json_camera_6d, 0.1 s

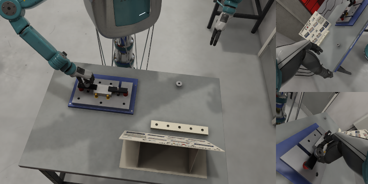R -272 -47 1297, -4 54 84, 100 5 1, 15, tips 5 26 125, 23 67 126, 7 45 71. L 414 -294 1306, -2 55 84, 41 -76 51, 83, tips 15 2 125, 21 -95 126, 4 -96 125. Base. Camera 1180, 4 -54 -84
{"right": {"position": [-0.272, -0.047, 1.297], "rotation": [0.035, -0.840, 0.542, 0.999, 0.049, 0.011], "gripper": 0.015, "thumb": [0.005, 0.026, 0.125], "index": [0.023, 0.067, 0.126], "middle": [0.007, 0.045, 0.071]}, "left": {"position": [0.414, -0.294, 1.306], "rotation": [-0.911, -0.357, 0.206, 0.412, -0.757, 0.507], "gripper": 0.083, "thumb": [0.015, 0.002, 0.125], "index": [0.021, -0.095, 0.126], "middle": [0.004, -0.096, 0.125]}, "base": [0.000, 0.000, 0.000]}

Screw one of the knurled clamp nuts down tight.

{"right": {"position": [-0.272, -0.047, 1.297], "rotation": [0.036, -0.839, 0.543, 0.999, 0.050, 0.011], "gripper": 0.002, "thumb": [0.018, 0.034, 0.123], "index": [0.016, 0.060, 0.124], "middle": [0.007, 0.045, 0.070]}, "left": {"position": [0.414, -0.295, 1.306], "rotation": [-0.911, -0.357, 0.206, 0.412, -0.757, 0.507], "gripper": 0.082, "thumb": [0.015, 0.002, 0.125], "index": [0.021, -0.096, 0.126], "middle": [0.004, -0.096, 0.125]}, "base": [0.000, 0.000, 0.000]}
